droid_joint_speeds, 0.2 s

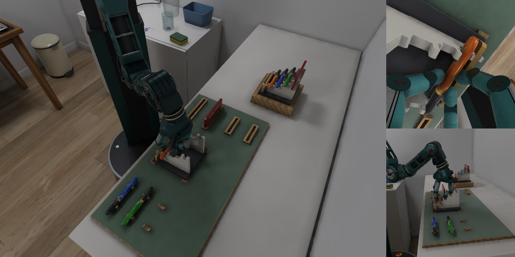R joints -11 22 102 12 -101 157, 478 82 905, -20 -15 -97, -76 -61 25, 16, tips 0 -18 152, 13 8 151, -14 8 151. Torso joints 695. Base. Camera 922 6 1526, -60 20 -77, 32 95 0

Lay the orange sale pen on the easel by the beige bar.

[0.00, 0.00, -0.02, 0.00, 0.02, 0.00, 0.99, 0.000, -0.017, 0.006, 0.003, 0.010, 0.002, -0.003, 0.008, 0.001, 0.000, 0.000, 0.000, 0.00]
